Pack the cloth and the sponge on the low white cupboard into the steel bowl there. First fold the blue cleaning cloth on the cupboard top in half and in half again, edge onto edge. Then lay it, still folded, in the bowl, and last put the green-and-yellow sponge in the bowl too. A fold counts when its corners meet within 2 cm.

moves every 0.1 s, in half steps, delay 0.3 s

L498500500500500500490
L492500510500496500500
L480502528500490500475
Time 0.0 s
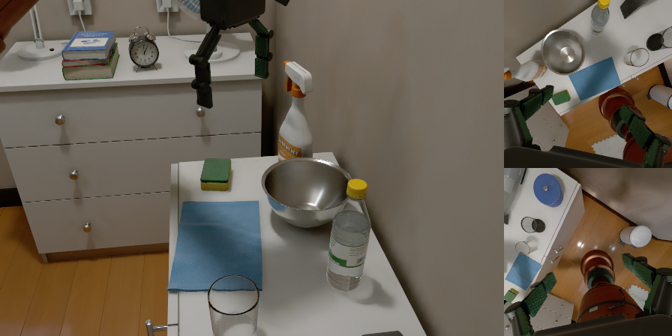C534 R423564312500600500438500421138e348512271 L493585434500600500438500421138e425525491

L468508547500484500500
L457516560500478500473
L456526565500474500500
L458536564500472500476
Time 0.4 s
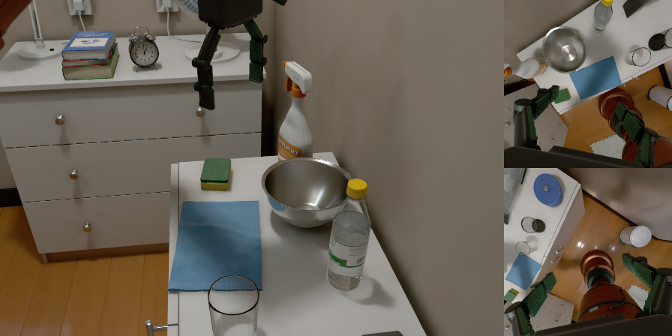C534 R423564313500600500438500421138e348512271 L491585438500600500442500419113e419519491

L463554559500470500500e446472505
L466572554500468500478e461486508
L474592546500466500500e480498509
L482606535500468500484
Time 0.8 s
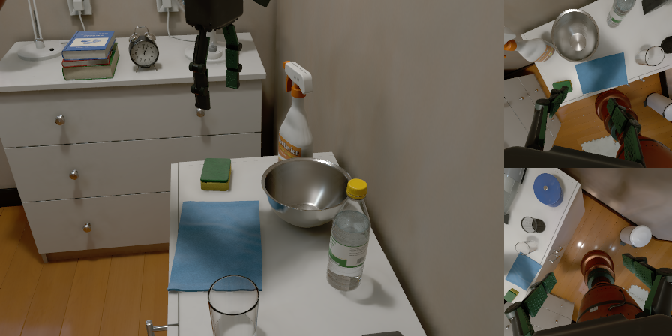C534 R423564312500600500438500421138e348512271 L484591448500600500456500410082e407511491

L491616523500470500500
L497622511502472500482
L501624506502472500500
L504622501502472500485
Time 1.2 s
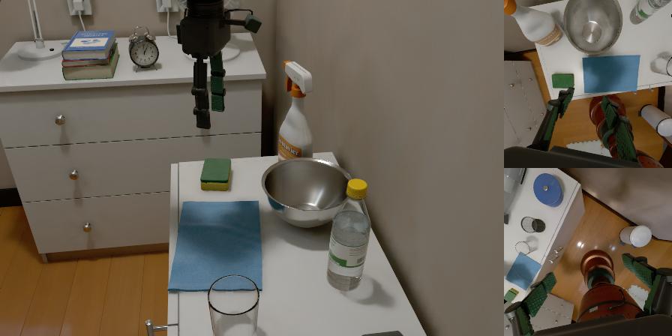C534 R423564313500600500438500421138e348512271 L481609455500600499474499403058e405511492

L506618500500474498500
L506612499500476498491
L506594499500480498500
L504572499500486498500
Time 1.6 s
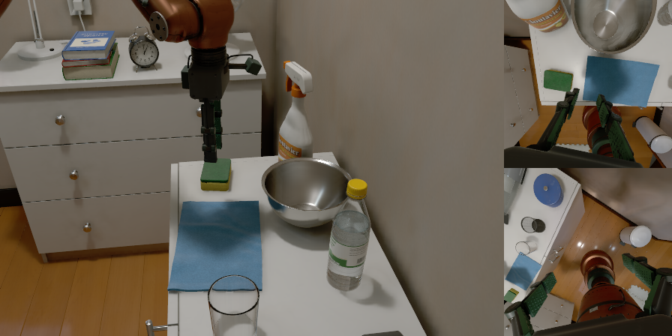C534 R423564313500600500438500421138e348512271 L481630456499600500490500400038e415517492

L504544499500490498500
L502522500
hold
hold
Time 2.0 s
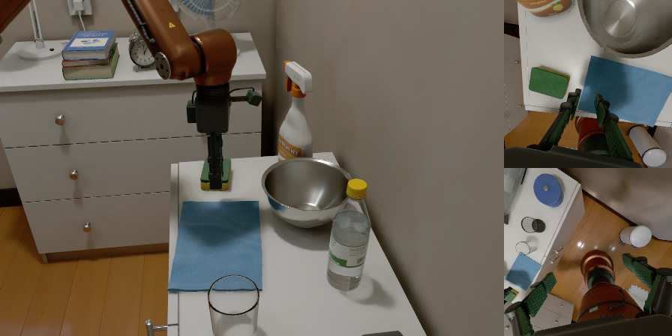C534 R423564313500600500438500421138e348512271 L482644456500600500500500400034e421523492

hold
L502522501
L505546503
L505558503
L505554503
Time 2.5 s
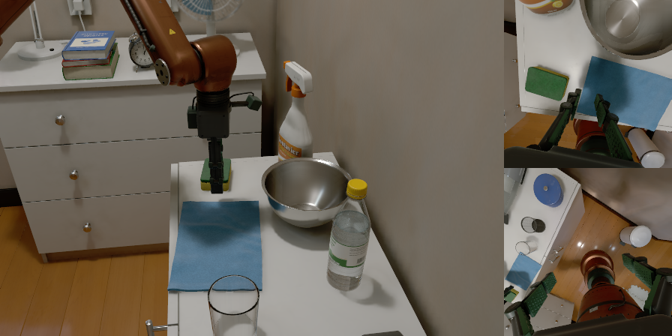C534 R423564313500600500438500421138e348512271 L482645456500600500501500400034e422524492

L500544502
L500538500
L498526499
hold
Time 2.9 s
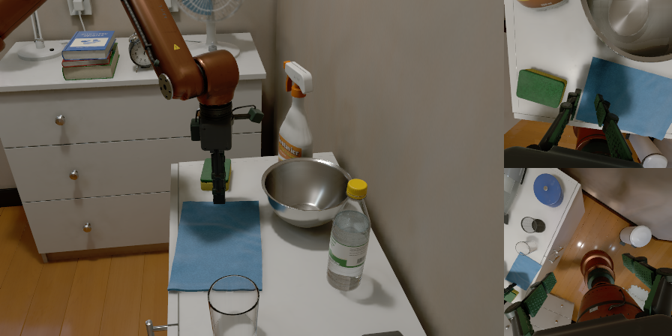C534 R423564313500600500438500421138e348512271 L483654456500600500501500400034e426530494

hold
hold
L500506500
L500510500
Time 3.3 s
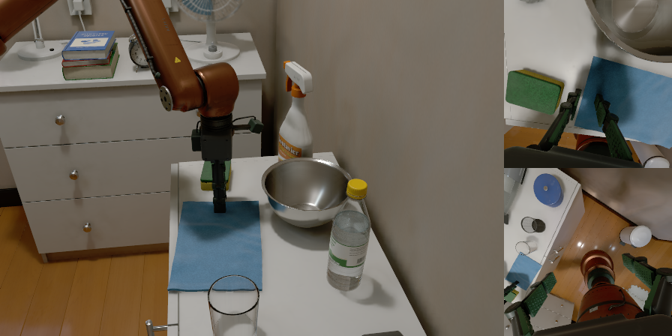C534 R423564313500600500438500421138e348512271 L483658456500600500501500400034e427532494

hold
hold
R500500500
L499508502
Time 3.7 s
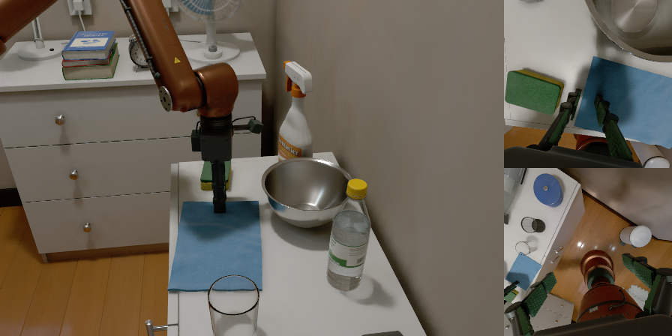C534 R423564312500600500438500421138e348512271 L483658456500600500501500400034e428533494

hold
hold
L498506500502500501492
L500506500502500501484
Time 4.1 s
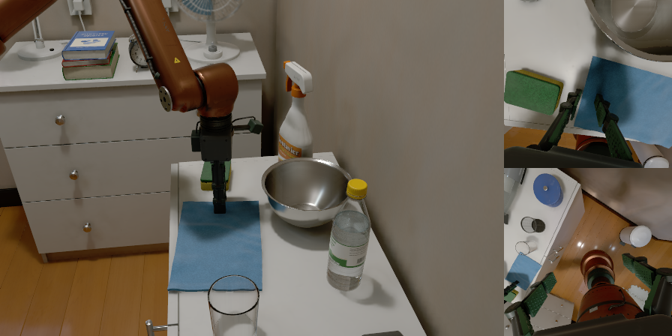C534 R423564312500600500438500421138e348512271 L483658456500600499501499400034e428533494

L500506498
L498506500502500500490
L498504499502500500491
L498504499502500500492
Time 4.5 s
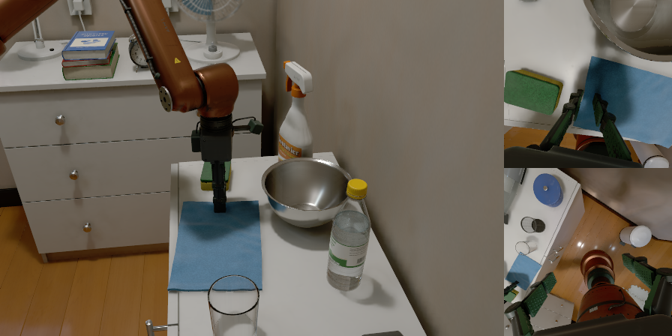C534 R423564312500600500438500421138e348512271 L483659455500600499501499400018e428533494

L500504498500500502494
L500502498
L500502498
L499500496
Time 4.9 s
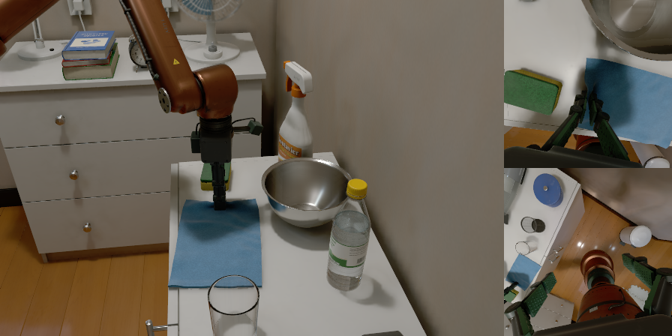C534 R423564312500600500438500421138e348512271 L483659455500600500501500400006e428533494

L500486490
L499468480500500500490
L500440465
L498418451
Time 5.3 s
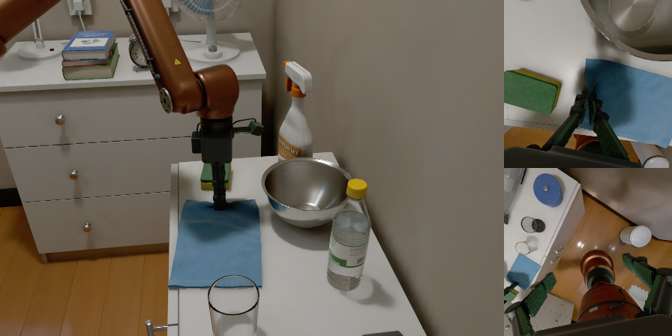C534 R423564313500600500438500421138e348512271 L483658455500600500501500400006e428533494

L497410437
L497412422
L497428406
L499446395
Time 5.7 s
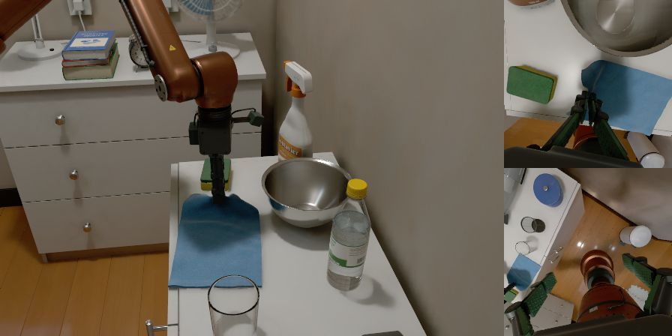C534 R423564312500600500438500421138e348512271 L483646447500600500501500400005e426529493

L497476389
L498502385
L498530391
L500548399
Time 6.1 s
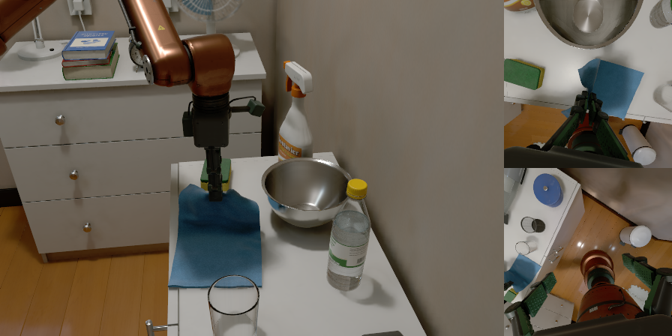C534 R423564312500600500438500421138e348512271 L483636430500600500501500400005e430536494

L498556416500500498500
L498556433
L499554445
L499554453
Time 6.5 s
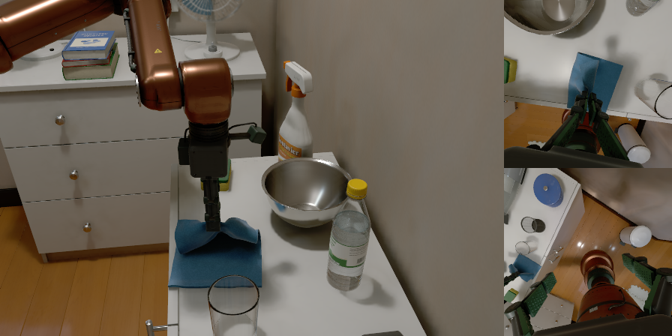C534 R423564313500600500438500421138e348512271 L483643413499600500501500400005e442559491

L499552461
L498544467
L499528478
hold
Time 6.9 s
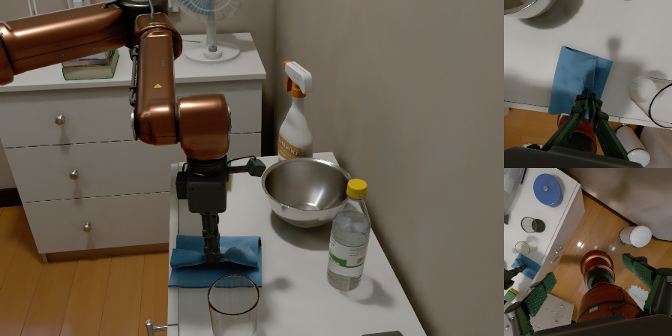C534 R423564312500600500438500421138e348512271 L483652404500600500501500400005e448572486

L499504496
hold
hold
L500498500500500500510
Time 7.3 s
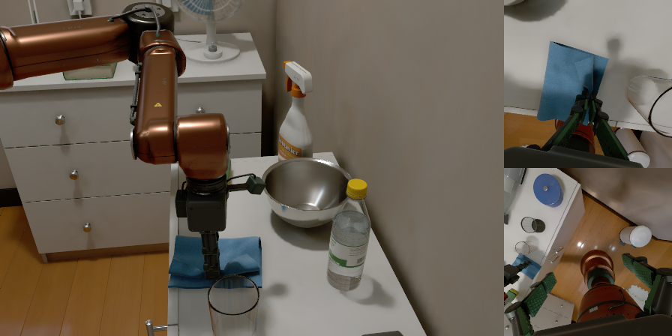C534 R423564312500600500438500421138e348512271 L483656401500600500501500400005e449576484

L500496500500500500523
L500494500
L500492500500500500527
L500484498
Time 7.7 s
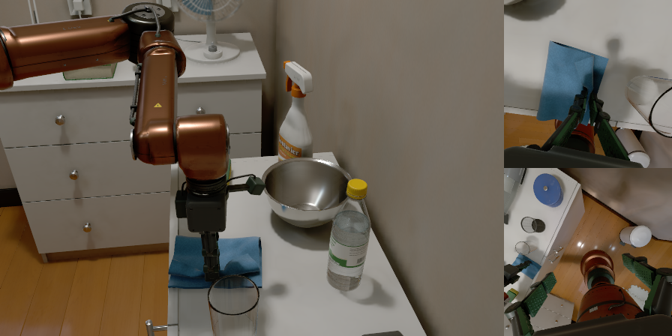C534 R423564312500600500438500421138e348512271 L483656401500600500501500400014e449576484

L499476494500500500513
L498462492
L502454493500502500500
L525450508500514500500
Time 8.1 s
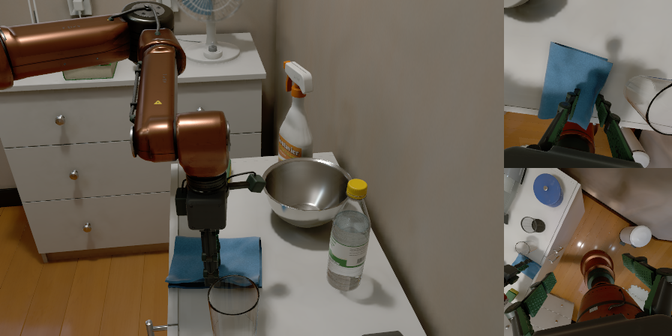C534 R423564312500600500438500421138e348512271 L483654401500600500501500400042e449575484

L546458528500528500497
L566472543500538500500
L574484549500544500495
L577496551500544500500
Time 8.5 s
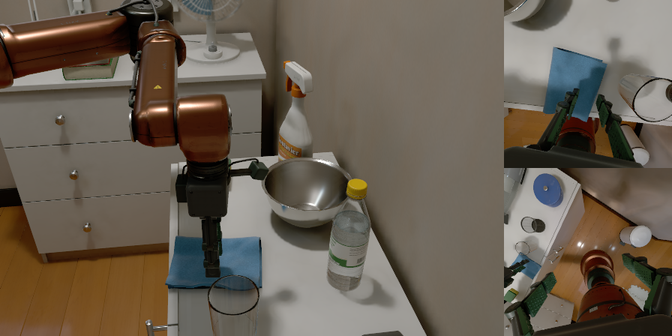C534 R423564312500600500438500421138e348512271 L486646402500600500494500400041e449571484

L572502548500546500500
L549504533502560500500
L525502516502578500500
L507500504501592498500e500494500
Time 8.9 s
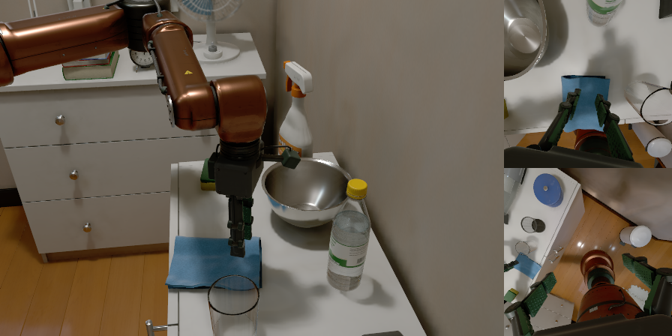C534 R423564312500600500438500421138e348512271 L499645410500600499468499405036e449570485

L500498500500598498500
L498498500500600498500
L498500500500600500500
L498500500500600500500
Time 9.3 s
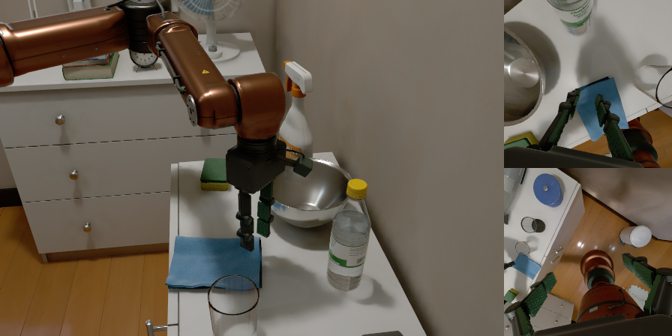C534 R423564312500600500438500421138e348513271 L502645413500600500427500432036e449569484

L500500500500594500500
L500498500500566500500
hold
L498498500500512500500
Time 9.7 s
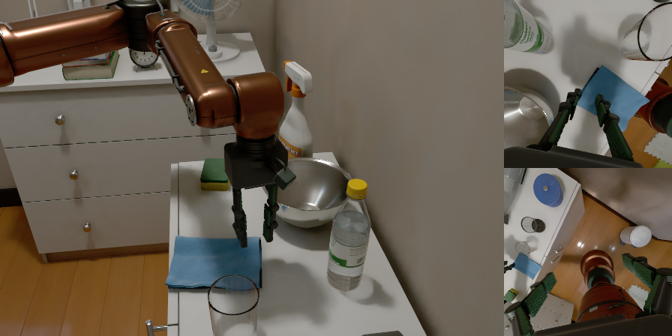C534 R423564312500600500438500421138e348513271 L502645413500600500401500484036e449569485

hold
hold
L500500498
L501512496501502504500
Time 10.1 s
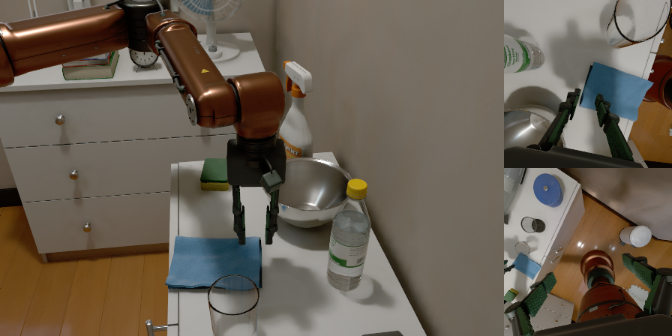C534 R423564312500600500438500421138e348513271 L502645413500600500400500500036e449569485

L501530489501504514500
L502548485500506518500
L502554485500506518500
L501554489501504512500
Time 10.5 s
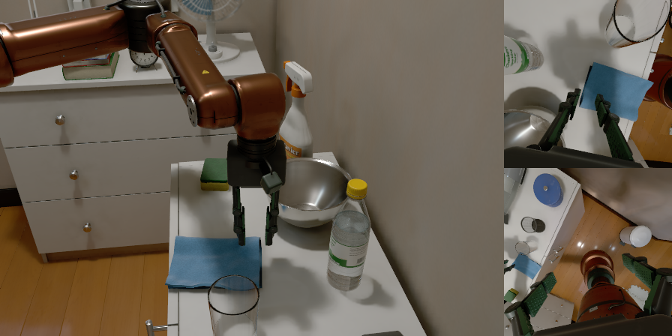C534 R423564313500600500438500421138e348513271 L502647412497600500400497501036e450572483

L499546494
L498536499500502502491
L498522499
L498508500500500500483
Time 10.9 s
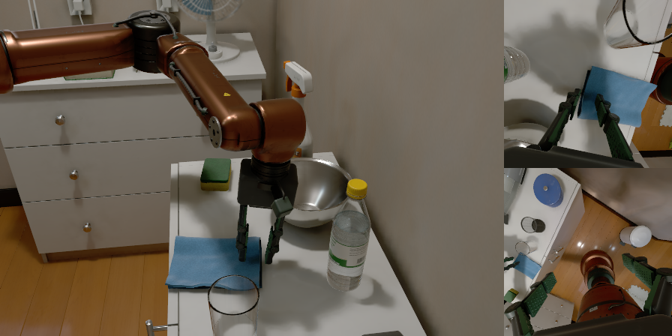C534 R423564312500600500438500421138e348513271 L502656410488599501401488503036e453579478

L496502499
L496504501500500500490
L496504501500500500491
L496502501500500498492
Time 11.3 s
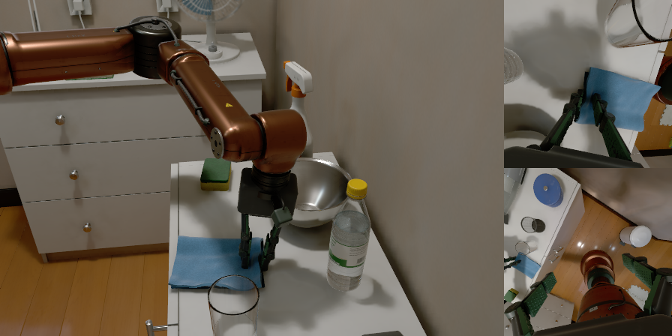C534 R423564312500600500438500421138e348513271 L502658410488599501401487504019e453581478

L494502501500500498494
L494502500500500500495
hold
L498496500
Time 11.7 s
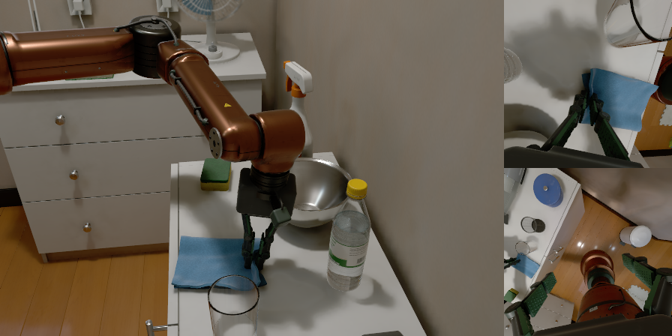C534 R423564312500600500438500421138e348513271 L502658410488599500401488504007e453580478

L506484500
L502466501
L485444500
L461434501501500496500
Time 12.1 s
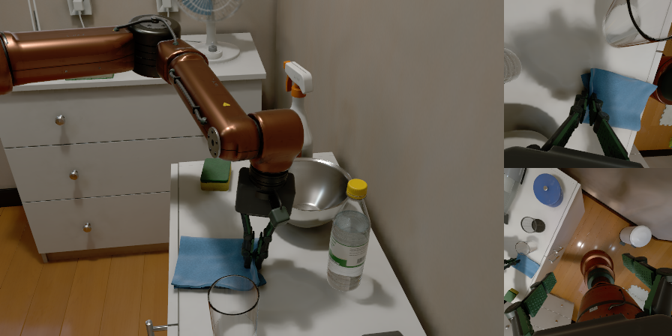C534 R423564312500600500438500421138e348513271 L501657410487599501401487504006e453580478

L440434500499500488500
L427446504500500482500
L419464504499500480500
L414490503500500482500
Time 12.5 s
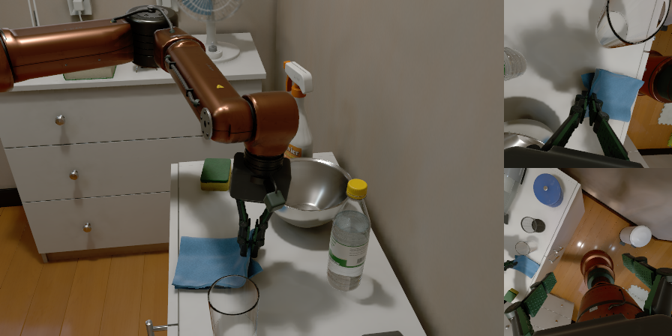C534 R423564312500600500438500421138e348513271 L497648410491600501401491504006e451573482

L414518503499500486500
L420538501498500490500
L433548502499500494500
L445548501499500496500
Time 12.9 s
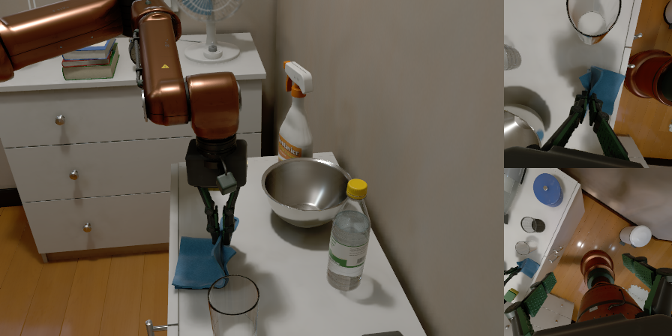C534 R423564312500600500438500421138e348513271 L483645411503600501400503504006e443561490

L455546501499500496500
L465536500
hold
hold
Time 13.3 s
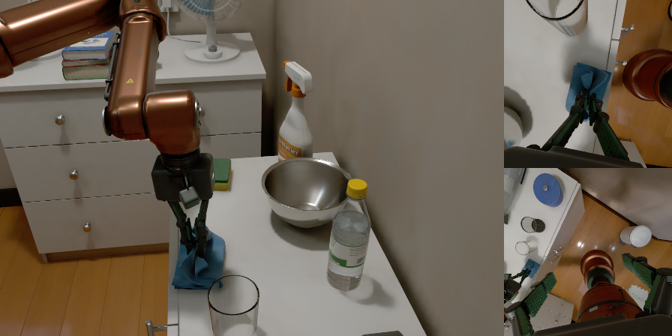C534 R423564312500600500438500421138e348513271 L473653411506600500400506504006e441560492

hold
hold
L492500502
L484500502
L478500501
